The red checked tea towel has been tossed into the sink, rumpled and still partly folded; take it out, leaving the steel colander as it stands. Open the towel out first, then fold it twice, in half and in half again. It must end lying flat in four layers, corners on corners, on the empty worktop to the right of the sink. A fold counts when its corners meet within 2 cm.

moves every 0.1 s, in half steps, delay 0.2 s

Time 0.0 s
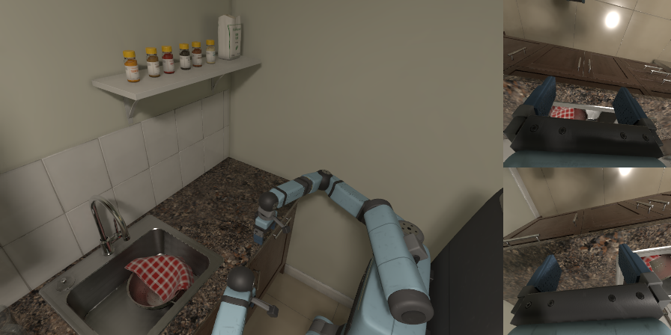C533 R525714448500600500446500416094e597686515 L501710360500600500446500416094e484688264

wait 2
L502500504502498498500
L505502512506498494500
L507502518507496489500
L510500523511494485500e498502506
L512500531515490483500e498500506
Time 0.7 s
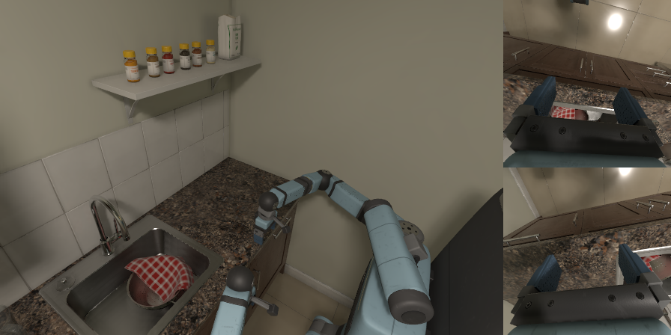C533 R525714448500600500446500416094e597687515 L502710362505600503448505415094e484688264

L515498539518488479500e498500506
L517494547520486472500e496502506
L518490551522482468500e497504508
L516486557524478466500e497504508
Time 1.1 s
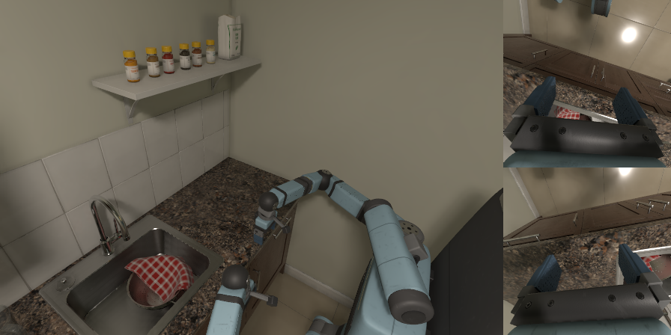C533 R525714448500600500446500416094e597687515 L505710370520596517458524412094e483689266

L515480563525476460500e496504506
L511470569527472456500e495508508
Re500500500 L505462574529466452500e497506510
L496456577528462448500e495508508
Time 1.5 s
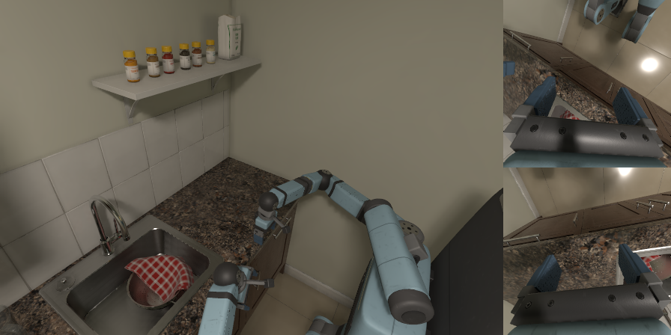C533 R525714448500600500446500416094e597686515 L508705384541582539485549414094e482690268

L484448577528460444500e495510510
Re500500500 L470440578528456438500e495508512
L456436577527454434500e493506513
L439432577527452432500e493506517
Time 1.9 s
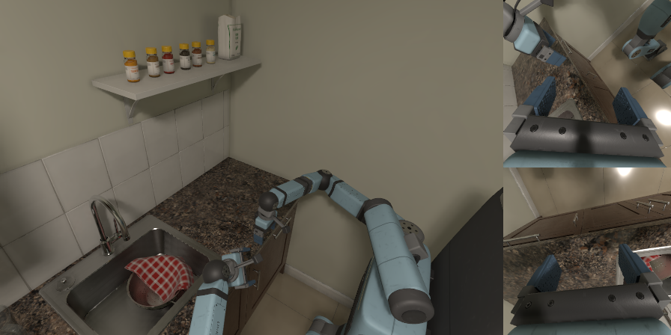C533 R525714448500600500446500416094e597686515 L505694401553550568534561428094e481691271

L421426574527448430500e492506523
Re500504500 L407426571527446428500e492506527
Re500506500 L395428566527446426500e490504533
Re502494502 L382434561525446424500e487498539
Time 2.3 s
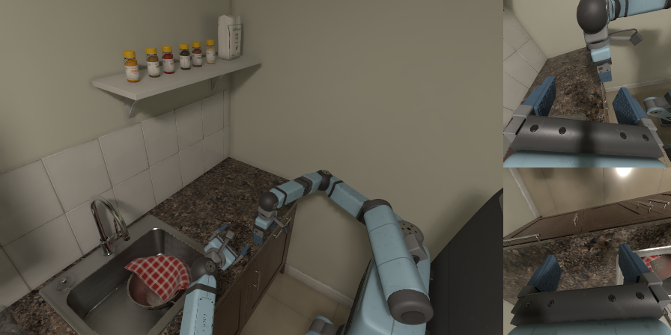C533 R525714448500600500446500416094e597687515 L489678417538509592584539461094e479692277

L374446555520446422500e487496543
L369460548518444422500
Re500500500 L371480542512444423500e490492553
L378502535506444423500e492488555
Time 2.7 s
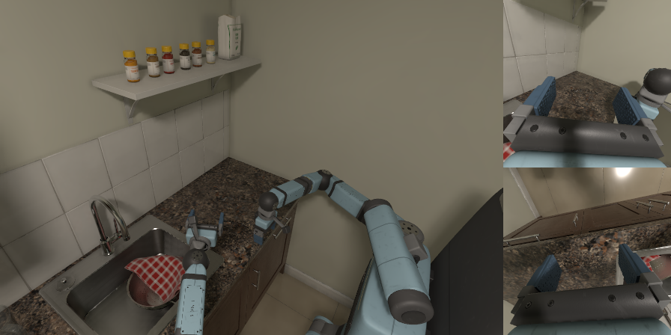C533 R525714448500600500446500416094e597686515 L462666430495484599599486502094e477691286

Re500498500 L390524528498446424500e492486557
L403542521492448424500e494488555
L423560514487450427500e496482554
L444572506481452429500e498480552
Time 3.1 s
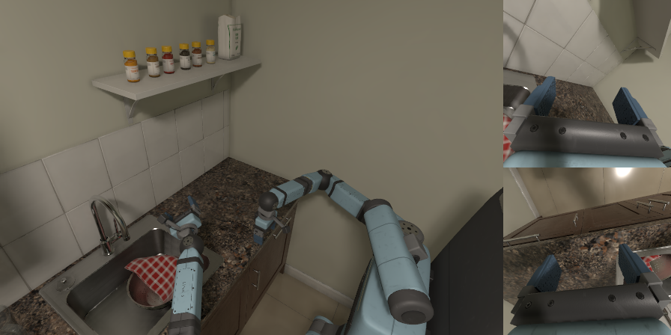C533 R525714448500600500446500416094e597686515 L438670436451500587567436538094e475688299

L464578501477456431500e500482550
L481578493473462434500e500486552
L495578486467466438500e502488548
L505574480466470442500e503486542
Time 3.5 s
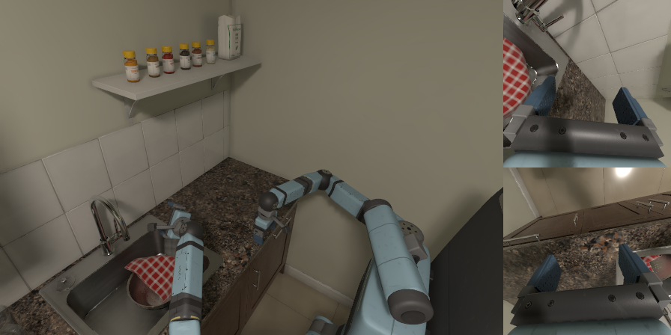C533 R525714448500600500446500416094e597686515 L429687437437543564513424563094e475684310

L510566473464476448500
L514558467464482450500
L515548463467486454500
L515540461467490458500
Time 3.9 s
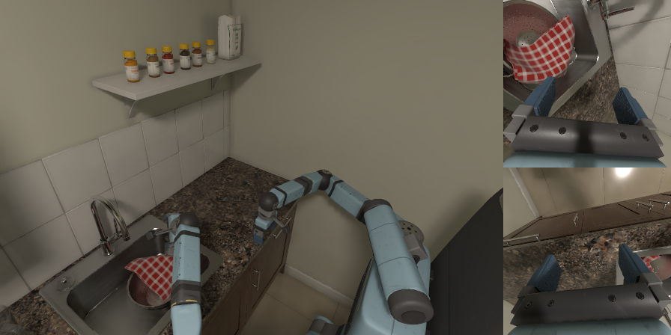C533 R525714448500600500446500416094e597686515 L431702431453580537472447580094e475682318

L513534463469494462500
L513526465473496466500
L512520467478498470500e503492512
L510514471482500471500e503492512
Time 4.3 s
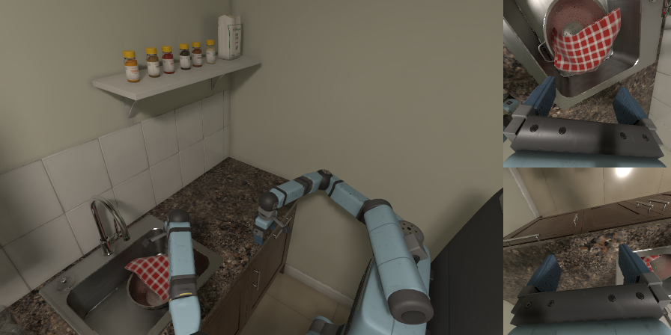C533 R525714448500600500446500416094e597686515 L434710423477596514456477587094e476683323

L508508475484502477500
L509506481489502481500
L505504486491500487500
L503502492495500490500
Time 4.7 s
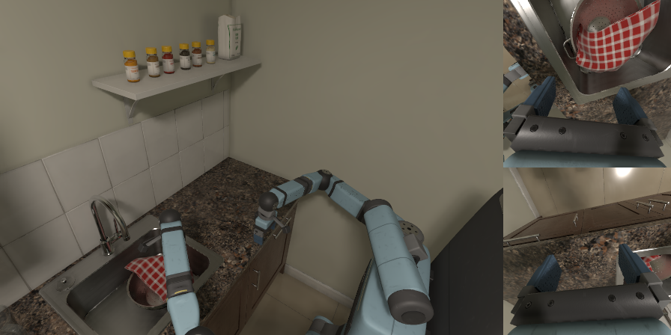C533 R525714448500600500446500416094e597686515 L436712417496600503454496589094e476682325

L502500496
hold
hold
L500502500
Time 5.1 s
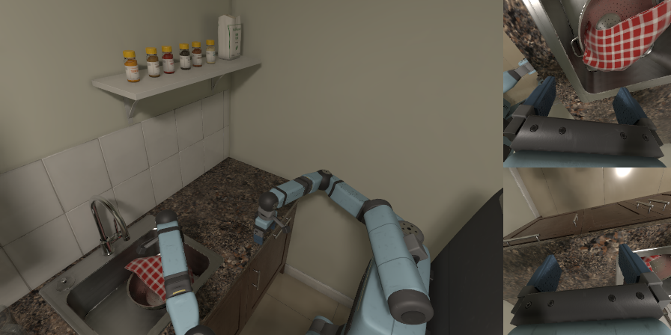C533 R525714448500600500446500416094e597686515 L437712416500600500454500589094e476682325

R500508500 L500508500
R500520500e500522500 L500520500e500518502
R500534500e500538500 L500534500e500534502
R500546500e500548500 L500546500e500546502
R498554500e500550500 L500554500e500550502
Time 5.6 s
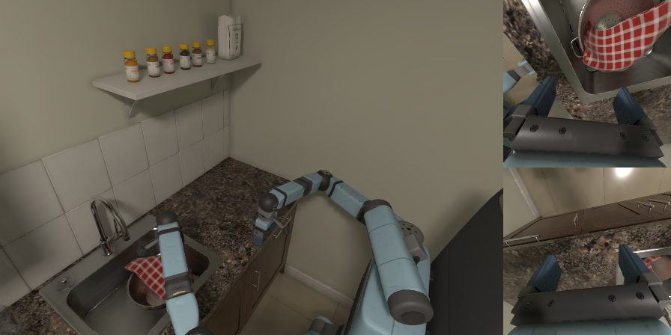C533 R525717448500600500446500416094e597691515 L437716416500600500454500589094e476686325

R500554500e500550500 L500554500e500550500
R500548500e500548500 L500548500e500546502
R500548500e500546500 L500548500e500546502
R500544500e500544500 L500544500e500546502
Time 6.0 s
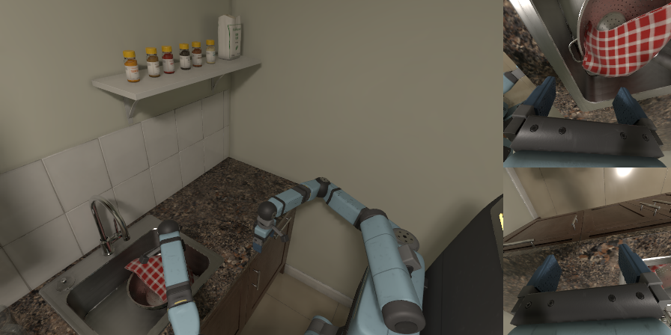C533 R525729448500600500446500416094e597702515 L437727416500600500454500589094e476697325

R500544500e500544500 L500544500e500544502
R500542500e500544500 L500542500e500544502
R500536500e500540500 L500536500e500540502
R500522500e500528500 L500522500e500528502
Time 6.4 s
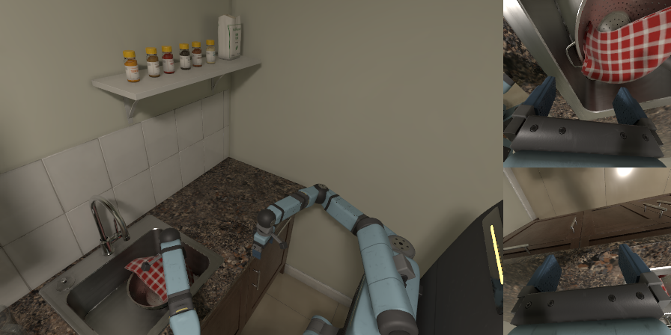C533 R525739448500600500446500416094e597712515 L437737416500600500454500589094e476707325

hold
hold
hold
L500504500
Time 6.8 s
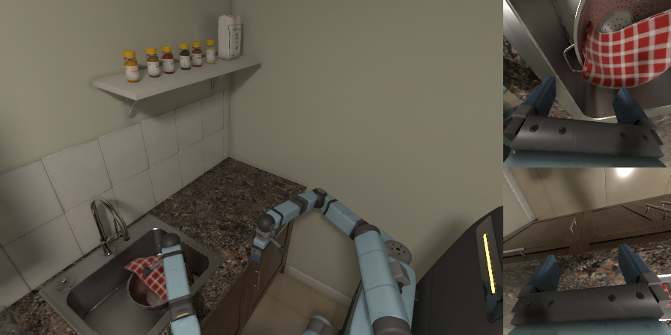C533 R525742448500600500446500416094e597715515 L437741416500600500454500589094e476711325

hold
L496504502498500500478
L487512509
L473524520
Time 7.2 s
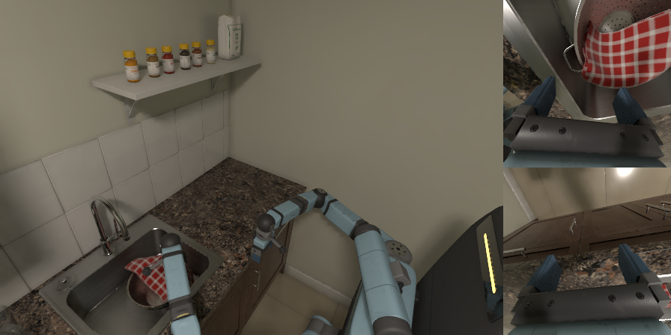C533 R525743448500600500446500416094e597715515 L437741416500600500454500589094e476711326

L456540533
L445552540
L443558542
L449558538
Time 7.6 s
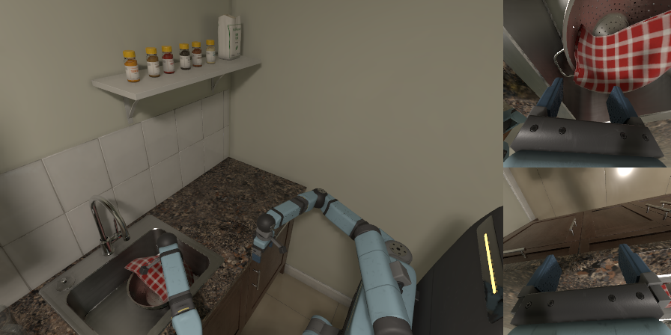C533 R525743448500600500446500416094e597715515 L429748421500600500454501589072e479714338

L464560527
L479560514
L488562505
L494562502
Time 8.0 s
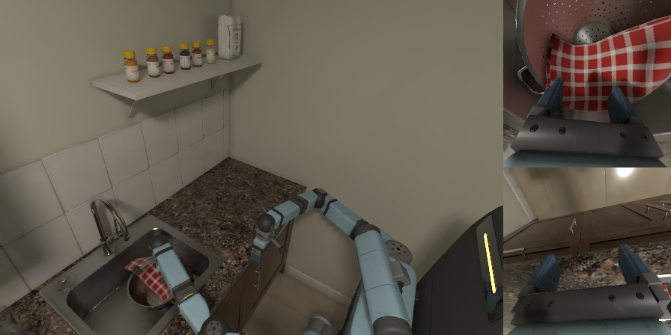C533 R525743448500600500446500416094e597715515 L420760428501600499454501589072e485719353

L498562502
L498562502
L498560502
L498556502
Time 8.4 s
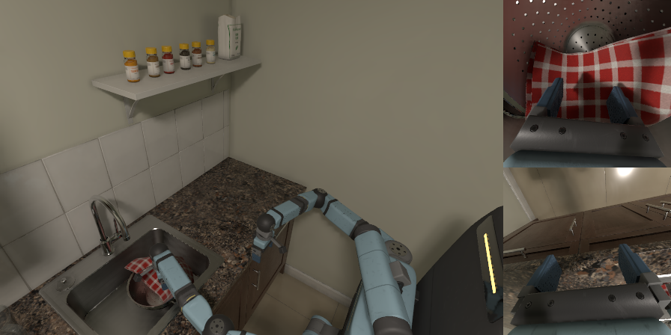C533 R525743448500600500446500416094e597715515 L419774429500600499454501589072e486726355

L498544500
L498528500
L500512500
hold
